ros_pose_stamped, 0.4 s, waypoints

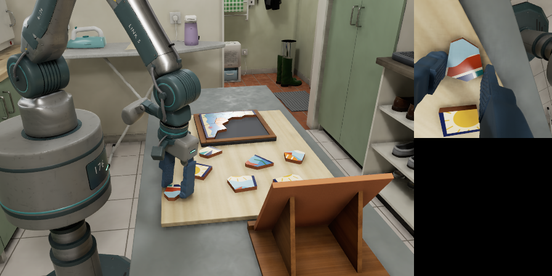R 440 -206 891, -16 10 -98, -84 51 19, 47. Base. Camera 627 -900 1355, -12 89 -44, 99 12 -2
pose: {position: {x: 0.4402, y: -0.2058, z: 0.8907}, orientation: {x: 0.486, y: -0.869, z: -0.084, w: 0.047}}
gripper: {position: 0.0472}
base: {forward: 0.0000, left: 0.0000, turn_left: 0.000}

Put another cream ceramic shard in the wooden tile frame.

pose: {position: {x: 0.4396, y: -0.2062, z: 0.8992}, orientation: {x: 0.486, y: -0.869, z: -0.084, w: 0.047}}
gripper: {position: 0.0409}
base: {forward: 0.0000, left: 0.0001, turn_left: 0.000}
